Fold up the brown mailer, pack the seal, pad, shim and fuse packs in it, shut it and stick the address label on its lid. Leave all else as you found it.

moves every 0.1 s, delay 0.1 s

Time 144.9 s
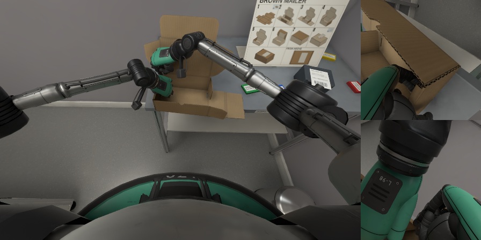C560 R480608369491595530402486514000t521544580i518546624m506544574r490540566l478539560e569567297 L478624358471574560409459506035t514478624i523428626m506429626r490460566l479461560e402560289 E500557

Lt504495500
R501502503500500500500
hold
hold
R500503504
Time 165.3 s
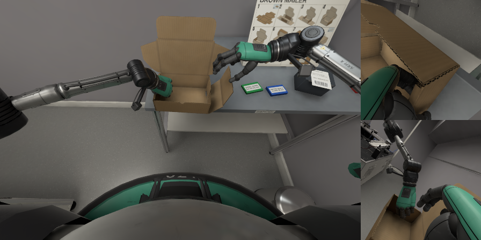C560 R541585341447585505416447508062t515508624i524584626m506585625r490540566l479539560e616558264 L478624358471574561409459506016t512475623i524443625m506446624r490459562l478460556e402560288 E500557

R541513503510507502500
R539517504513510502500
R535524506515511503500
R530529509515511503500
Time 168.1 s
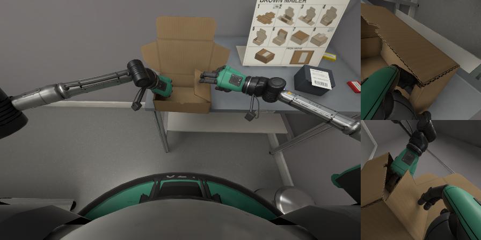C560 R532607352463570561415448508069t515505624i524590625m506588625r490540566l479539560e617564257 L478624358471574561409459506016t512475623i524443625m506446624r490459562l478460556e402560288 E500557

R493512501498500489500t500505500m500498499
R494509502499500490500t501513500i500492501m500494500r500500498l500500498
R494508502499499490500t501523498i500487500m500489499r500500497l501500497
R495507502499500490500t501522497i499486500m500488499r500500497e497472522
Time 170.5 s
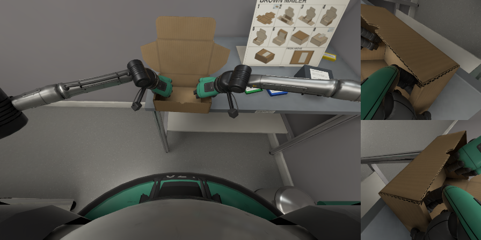C560 R531622351525580555403524508024t515530623i523570625m506567624r490541562l479540556e608548281 L478624358471574561409459506016t512475623i524443625m506447624r490459562l478460556e402560288 E500557

R504507501499500494500t501512497r500501499
R505508501499500495500t500514496m500495499
R506509501499501495500t500515496i500492499e496498504
R506509501498501495500t500516495i500491498m500494498r500500499
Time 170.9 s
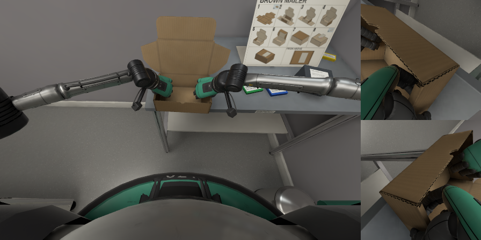C560 R532622351529578555405530508024t516529624i523570625m506566624r490541561l479540555e607548283 L478624358471574561409459506016t512475623i524443625m506447624r490459562l478460556e402560288 E500557

Rt500517494i500490498 L498513500
Rt500518494m500493498l500501499
Rt500519494i500489498
Rt500520493m500493498r500500499
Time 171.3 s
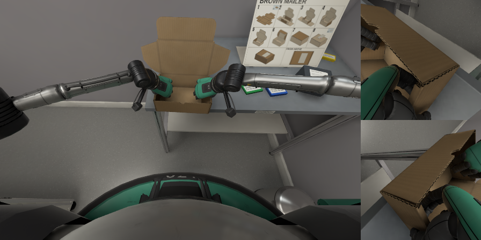C560 R532622352531577555406532508024t516529624i522570624m506565623r490541560l479540555e606547284 L478624358471574561409459505016t512475623i524443625m506447624r490459562l478460556e402560288 E500557

Rt500521493i500488498m500492498
R506510501500500497500t500522492l501500499
R507512501502500497500t500523491m500491497r500501499
R508514501503499497500t502525491i500487497
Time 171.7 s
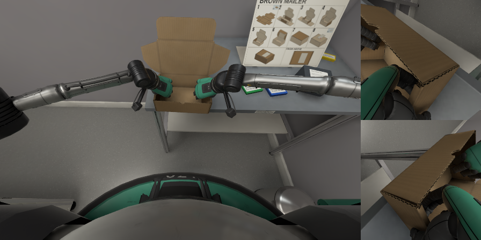C560 R532622352531577556406532508023t515529624i522569625m506565624r490541559l479541554e606547284 L478624358471574561409459506016t512475623i524443625m506447624r490459562l478460556e402560288 E500557

Rt503526490m500490497
hold
R507513501499501497500t503528489i500486497m500490496r500500499l500500499
Rt503529488i500486496m500489496
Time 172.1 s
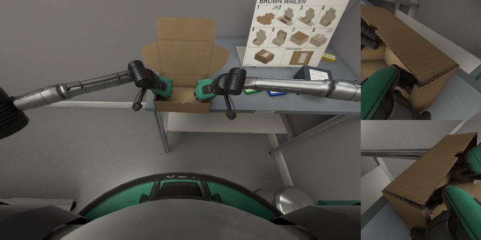C560 R532623352530575560405532508022t515530624i522569625m506564623r490542559l479541553e607548283 L478624358471574561409459505016t512475623i524443625m506447624r490459562l478460556e402560288 E500557

hold
Rt504531487i499485496m500489495r500501499
hold
Rt504530486i499487496m500490496l500501499
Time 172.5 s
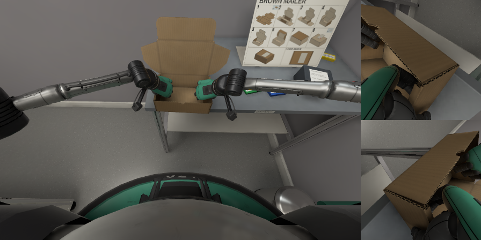C560 R533623352531574560406532508016t515533623i522565624m506562622r490542558l478541552e607548283 L478624358471574561409459505016t512475623i524443625m506447624r490459562l478460556e402560288 E500557

R501512502496501496500t504526489i500490498m500492498r499500499
R497512503493502494500t504521492
R496513503491503492500t504518494i500496500m500496500r500500499
R495514503491504492500t503516494m500497500
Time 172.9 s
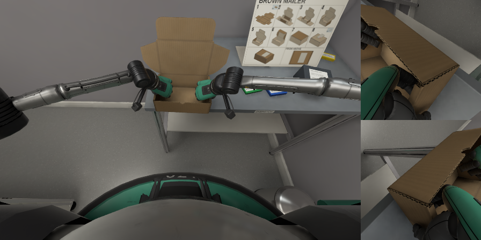C560 R533625352536575555408538508007t515537622i522559623m506557621r490543557l478542551e605548285 L477624358470574561409459505016t512475623i524443625m506447624r490459562l478460556e402560288 E500557

R495515503493503493500t502516495i500497499m500498500
R496516503t502515495i500497499
R496516503t502515495 L498514502
R496516503t502514496i500498500
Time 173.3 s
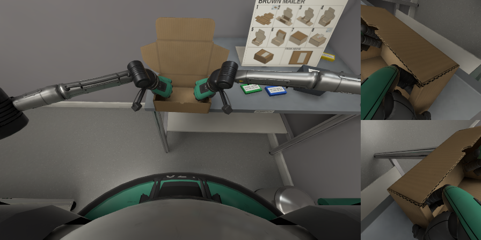C560 R533625352540577549410542506008t515536622i522560623m506558622r490543556l478542551e601547289 L477624358470574561409459505016t512475623i524443625m506447624r490459562l478460556e401560289 E500557

R496517503m500499500
hold
Rt502509498i501500500m500501501
Rt502504500i501503501m500504502r500499501l501500501
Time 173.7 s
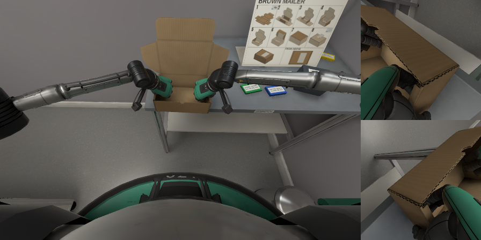C560 R533626352540578549409542506009t514535622i522560624m506557622r490543556l478542551e601547289 L477624359471574561409459506015t512475623i524443625m506447624r490459562l478460556e401560289 E500557

Rt501501501i501504501m500505502r500499503l501499502
Rr500499503l501499503
Rr500499503
R497516503501502497500r500499502l500499502
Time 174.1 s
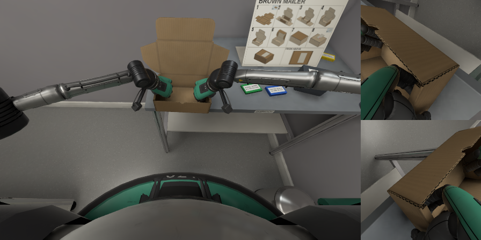C560 R533626352540578548410542506020t513528624i523564625m506562624r490542559l479541554e600547289 L477624358471574561409459506015t512475623i524443625m506447624r490459562l478460556e402560289 E500557

hold
Rr500500501
hold
Rt503509499
hold
hold
hold
hold
hold
hold
L498514502
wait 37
L498513502
R497511503 L498510502
R497507503 L498507502
R497506503 L498506502
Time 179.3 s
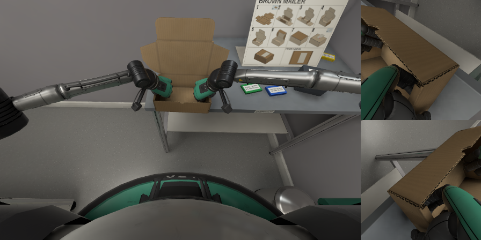C560 R533626352540578547410543506020t513528624i523564625m506562624r490541561l478540555e600547289 L477624358471574561409459506015t512475623i524443625m506447624r490459562l478460556e401560289 E500557

hold
R497507502
R499501502500500500500 L499501502500500500500
Lt501497500
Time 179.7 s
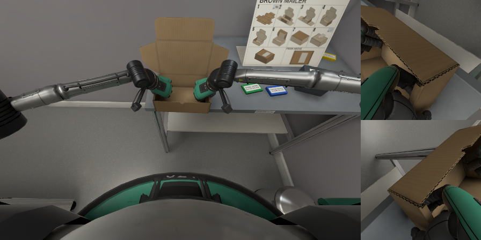C560 R533625352541578548410543506018t514531624i524565625m506562624r490541561l478540555e601547288 L477624358470573561409459505014t513474623i524443625m506447624r490459562l478460556e401560288 E500557

Rt501504499
Rt500501500i500498500 Lr500500499
hold
R499502500 L501502500
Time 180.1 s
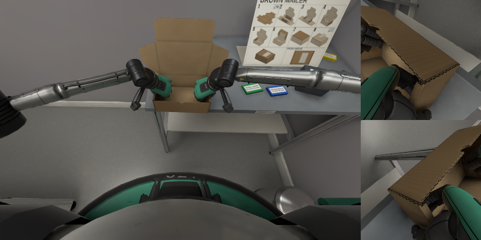C560 R533625351540578547410543506015t515534623i524565625m506562624r490541561l478540555e601547287 L477624357471574560409459506013t514473623i524443625m506447624r490459562l478460556e401560287 E500557

R499499499 L502500499
R500495497 L504497498501500500500t500498500
R503494500t500503500i499496499m500498500 L507496501
R508496505501500500500t500504499r500500499 L510497505t500496499i499505499m500503499l501500499
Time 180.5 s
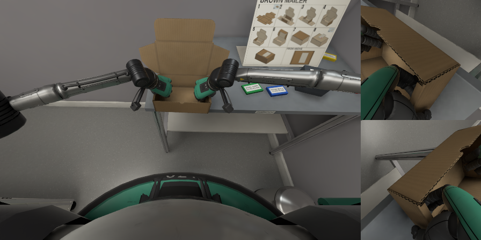C560 R533624350540578547410543506015t515534623i524565625m506562624r490541561l478540555e602547287 L477623357471574561409459506013t514473623i524444625m506447624r490459561l478460556e401560287 E500557

R514499511t501505499m500498500r500500498l500501498 L515499510t499495499i499505499m500504499r499500499l501500498
R519500515m500498500r500500497 L521500514501499500500m500503500r499500497
R524500520500499499500t500504499l501501498 L525500518t499495499i499505499l500500498
R527500522t500504499i500497499r500501498l500501498 L528500520500499501500t500493499m500503499r500499497l500499498
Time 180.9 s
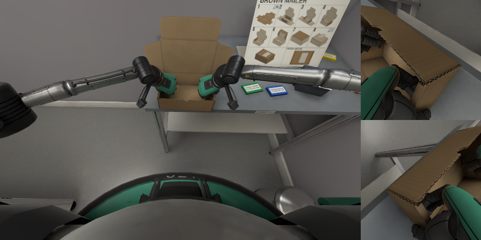C560 R537623353540578548410543506011t516536623i523564625m506560624r490541560l478540554e604546286 L482622360471574561409459505010t514472623i523445625m506449624r490459561l479460555e407561290 E500557

R529499523500499500500t500506498i500496499m500498499 L530500521500499501500t500491498i499506498l500499498
R529499524500499500500t500508498i500495499m500497499r499501498e503496498 L531499522t500489498m500504498r500499498l500499498
R528499523t500509497m500496498l500500499e501496500 L529499521501499500500t499488497i499507497m500505497r500499498
R526499521t500511496i499495498e500497501 L527500520t499487497m500506497
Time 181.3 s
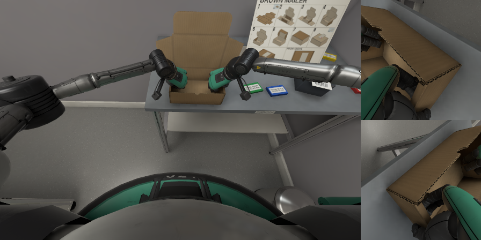C560 R550623364540578548410543505009t516537623i524563625m506559624r490542557l478542552e605545284 L495622369470574561409459504009t514471623i523446625m506449624r490458557l478459552e420562297 E500557

R521500517500499500500t500512496i499494498m500495498 L523500516501499501500t499487496i498508497r500499499
R516500513 L517499512
R508499507t500512496 L510499507
R502499502 L504500502500499501500
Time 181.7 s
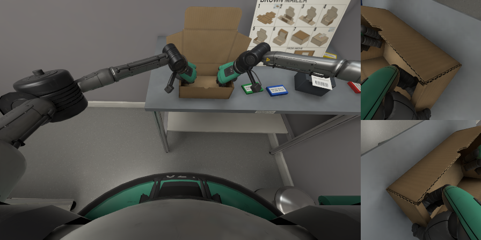C560 R560623371538578549409542503008t516537623i523562624m506559624r490542556l478542551e605544284 L504622376470574561409460503008t514471623i523446625m507449624r490457556l478458551e432561300 E500557

hold
hold
Rt500510497 Lt499489497i499506498m499505497
Rt500504498i500498499m500498499 Lt499495499i500502499m500502499
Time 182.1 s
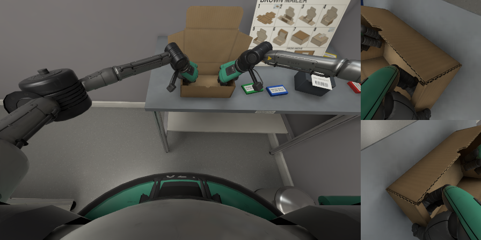C560 R561623372538578549409542503008t516537623i523562624m506559624r490542556l478542551e605544284 L506622377470574560408460503008t514471623i523446625m507450624r490457556l478458551e433561300 E500557

Rt500499500i500501500m500501500 Lt500501500i500499500m500499500
Rt500499500 Lt500501500
R499500499t500499500i500502500m500503500 Lt500502500i500498500m500498500
Rt500499500i500503500m500503500 Lt500502500i500498500m500497500
Rt500496500i500505500m500506500 Lt500504500i500495500m500494500r500500501
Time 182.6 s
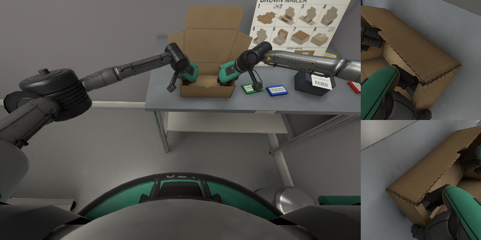C560 R561623372539578549410543503013t516535623i524564624m507560624r490542556l478542551e605544284 L506622377469574560409459503012t514473623i523444625m506448624r490457556l478458551e434561300 E500557

Rt499488501i500509501m500509501r500498503l500500503 Lt500510500i500486500m500483501r500501502l500500503
Rt499485501i500506501m500508501r500498506l500499504 Lt501512500i500486500m500483501r500502506l500501504
Rt499490501i500502501m500505501l501498506 Lt501507501r500501504l501502506
Rt500497500r500500502 Lt501500501
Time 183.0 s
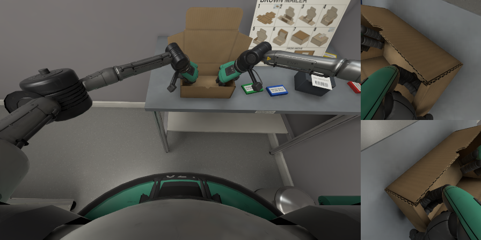C560 R561623372539578549410543503032t515524624i524572625m507570625r490541559l478541554e605544284 L506622377469573560409459503035t514483624i524432625m507433625r490458559l478459554e434561300 E500557

Rt500501500m500501500r500500502l501500502 Lt500495500m500498500r500502503l500500502
R500499500i500501500l500500502 L500499500t500494500r500502504l500500502
R499490500i500501500r500500502 L501490500
R497478500r500500502 L503478500r500500502
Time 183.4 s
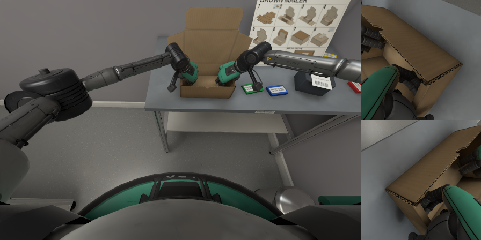C560 R561623372539578549410543504035t515521624i524571626m507572625r490540563l478540558e605544284 L506622377468573560409459502038t515481624i523428625m507428625r490461564l478460558e434561300 E500557

R497465500r500500502l501500501 L502465499t500499500r500499501
R499456499t500499500i500501500m500502500r500500502 L501456499t500502500i500497500m500497500r500499501
R500452499t500493500i500507500m500507500 L500452499t500507500i500492500m500492500e494478506
R500453499t500492500i500507500m500508500 L500452500
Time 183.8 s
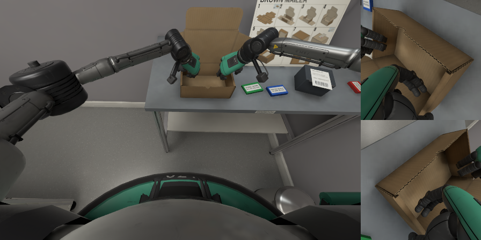C560 R560610372539578549410543504036t515522624i524572626m507572625r490540565l479539559e607540283 L506609376469573561409459503037t515479624i523428625m507427625r490460566l478460559e432557302 E500557

R500467500 L500467500
R500486500
hold
hold
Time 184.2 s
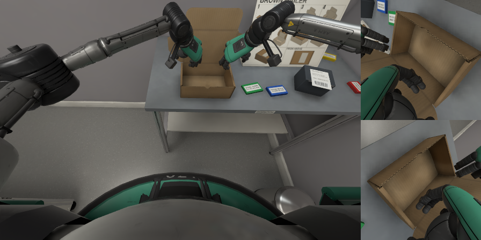C560 R560597372539578549410543504051t515514624i524579626m507580625r490540566l479540560e609536282 L506596376469573560409459503051t515486624i523421625m507420625r490460566l478460559e431551304 E500557

hold
hold
L500499499
R500499499 L500498498
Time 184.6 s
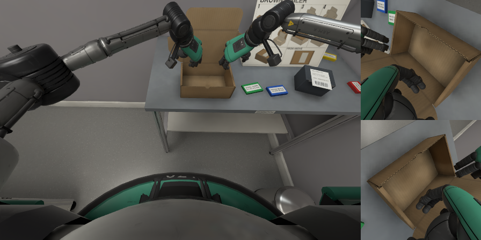C560 R560597372539578549410543504051t515514624i524579626m507580625r490540566l479540560e609536282 L506596377468573560409459503051t515486624i524421625m507420625r490460566l478460559e431551304 E500557

L499498498
hold
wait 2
Ri500501500
Rt500496501i500506501m500502501r500499502
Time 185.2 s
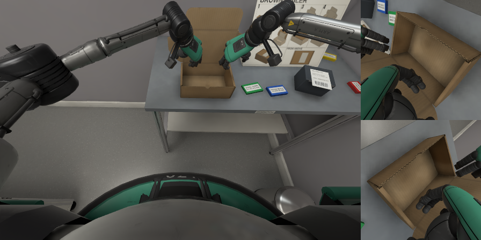C560 R560597372539578549410543504051t515514624i524579626m507580625r490540566l479540560e609535282 L506596376469573560409459503051t515486624i524421625m507420625r490460566l478460559e431550304 E500557

Rt500488501i499515501m499510501r500497515l501497508
Rt500480500i498518500m498519501r498515544l500503531
Rt500480498i497516498m498522499r496547552l496531546
Rt500487497i498512497r498561535l492561533
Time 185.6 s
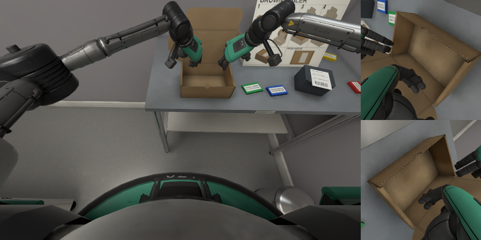C560 R560597372539578549410543504085t515497625i522597627m505595627r489544600l480538583e609535282 L506596376468573560409459503051t515486624i524421625m507420625r490460566l478460559e431550304 E500557

Rm499508499r500545511l493558509
Ri500503499r501524499l497534494
Rr500512498l500512495
hold
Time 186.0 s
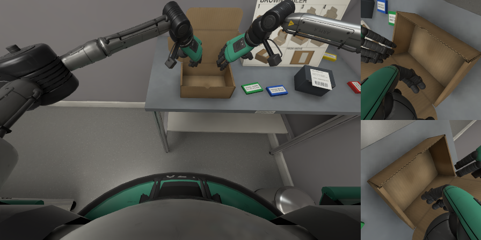C560 R560597372539578549410543504096t515488623i521606624m504607625r488603622l471603603e609535282 L506596376468573560409459503051t515486624i524421625m507420625r490460566l478460559e431550304 E500557

hold
hold
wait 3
R505502499499507503500t500509502i500492502m500496500r500496500l500498501 L483495486t500495500i500503500m500503500
R510505499499513507500t500511502i500487502m500491500r500491500l500494503 L467490472t500494500i500505500m500505500
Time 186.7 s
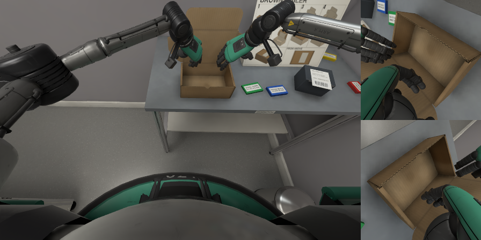C560 R560597371539578548410542504096t515488623i521605624m504606625r487607621l472604602e609535282 L506596376469573560409459503051t515486624i524421625m507420625r490460566l478460559e431550304 E500557

R513507498499517509500i500493501m500488500r500488500l500492504 L456489466
R513506498498517509500t500505500i500497500m500490500r500495500 L455490467500500500500t500496500i500505500m500505500
R513506499498517509500t500504500i500498500m500495500r500495500l500495502e506500493 L453492471t500499500i500501500m500501500
R514506500498517509500m500497500r500496500 L452495475t500494499i500503499m500503499r500500499e454493472
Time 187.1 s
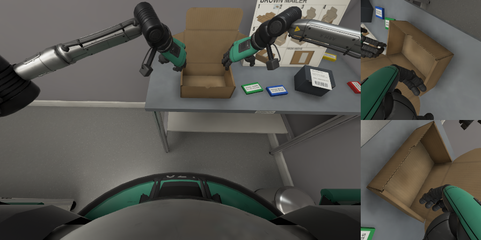C560 R565600371539584537408531525080t515500625i521595626m504593625r487596622l472596606e611537279 L488591363469573561409459502038t515479624i523427625m507426625r490460566l478460559e412550297 E500557

R514507499498517509500i500497500 L450497478t500501500i501500500m499500500r499500500e457491469
R515507499498517509500t500502500i500501500m500499500 L448498480t500495499i500503500m500503500r500500499
R514507499499517509500t500508500i500498500m500498500 L448498480t500501501i500500501m500501501r500500501
R514507499499517509500t500499500i500502500m500500499 L448498480t500496500i499501500m500501500r501500500
